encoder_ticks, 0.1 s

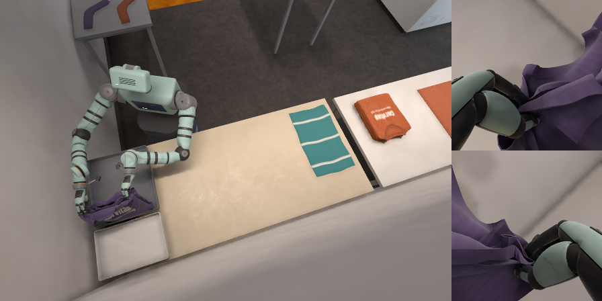R joints 76 42 -34 74 44 -47 44, 778 -154 267, 64 17 -75, 73 20 66, 3, tips 13 35 103, 18 51 106, 3 49 105. L joints 78 22 -40 92 25 -108 95, 676 37 268, 65 12 -75, -74 -13 -66, 0, tips 14 -35 103, 17 -49 105, 3 -46 104. Torso joints 186. Base. Camera 771 536 1430, -34 -2 -94, -14 99 3
2915,2520,1664,2887,2548,1518,2544,3,13,35,103,18,51,106,3,49,105,2940,2295,1593,3093,2334,824,3126,0,14,-35,103,17,-49,105,3,-46,104,186,0,0,2048

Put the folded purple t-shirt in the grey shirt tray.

2894,2534,1669,2922,2549,1501,2559,0,17,64,86,16,26,93,4,37,99,2931,2289,1588,3107,2340,802,3142,0,17,-64,86,17,-27,94,4,-37,99,187,0,0,2048
